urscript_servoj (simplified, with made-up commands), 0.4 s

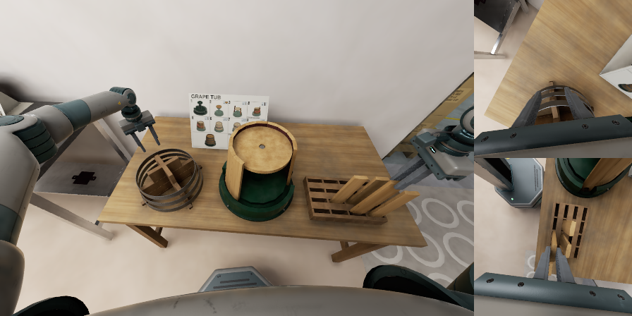R joints 67 96 -72 127 89 -85 -50, 368 -526 308, 0 0 -100, 99 -16 0, 14. L joints 78 34 -97 53 -88 75 52, 742 364 145, -4 -3 -100, 55 -84 0, 60. Torso joints 787. Base. Head -5 52. Camera 130 -7 785, 62 -5 -79, -8 -100 0
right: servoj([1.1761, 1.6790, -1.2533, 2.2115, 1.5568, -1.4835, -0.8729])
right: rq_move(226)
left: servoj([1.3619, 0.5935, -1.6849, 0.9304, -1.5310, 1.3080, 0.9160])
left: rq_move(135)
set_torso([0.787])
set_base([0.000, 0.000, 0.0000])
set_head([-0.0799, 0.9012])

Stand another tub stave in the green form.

right: servoj([1.2474, 1.4661, -1.1968, 2.4043, 1.5865, -1.6344, -0.4633])
right: rq_move(254)
left: servoj([1.3582, 0.5908, -1.6858, 0.9246, -1.5304, 1.3041, 0.9128])
set_torso([0.789])
set_base([0.000, 0.000, 0.0004])
